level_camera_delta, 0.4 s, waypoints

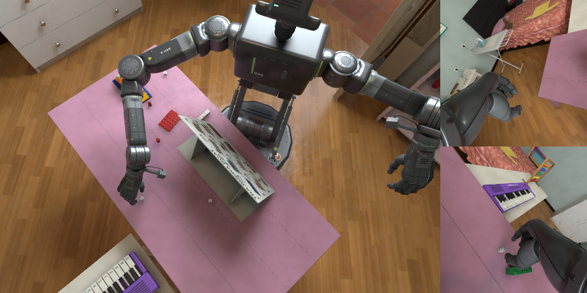R -290 1161 246, 0 100 0, -44 0 -90, 19, tips 15 23 124, 15 71 126, 6 43 74, -10 40 66, -21 39 60. L 516 815 229, 0 100 0, 8 0 100, 26, tips 15 -26 124, 21 -67 126, 4 -67 125, -12 -68 122, -28 -70 109. Base. Camera 1223, 2 93 37, 100 -3 0

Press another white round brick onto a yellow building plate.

R501508501500500500501t500499501i500500500m500500500r500500500l500500500 L500500500500500500500t500500500i500500500m500500500r500499500l500500500 B500500500
